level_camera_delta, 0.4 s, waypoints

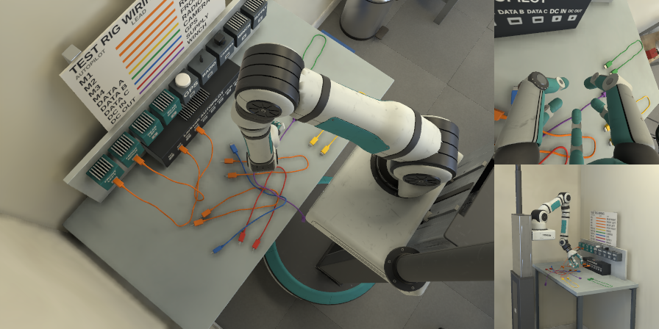R 67 1182 475, 5 76 65, 95 17 -27, 52, tips 0 -34 146, 32 -10 147, 20 27 146, -20 27 147, -32 -11 147. Base. Camera 2126, 2 96 29, 100 -2 0

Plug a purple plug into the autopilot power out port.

R567504540511548497501t500500500i500500500m500500500r500500500l500500500 B500500500
